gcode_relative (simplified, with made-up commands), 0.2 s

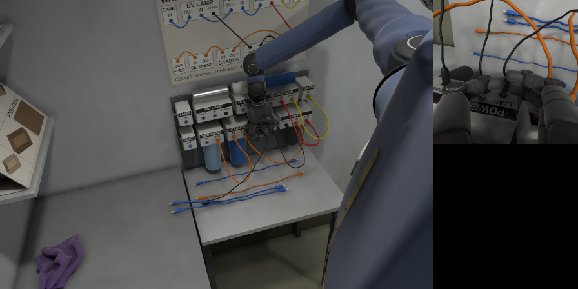R 577 -749 930, -4 -12 -99, 72 68 -11, 2, tips 0 -13 156, 15 9 159, -15 14 160. Base. Camera 152 473 1883, 38 -70 -61, -91 -41 -9

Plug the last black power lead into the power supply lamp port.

G91 G1 X1.9 Y-3.1 Z0.5 A0.0 B0.0 C0.0 S0.0
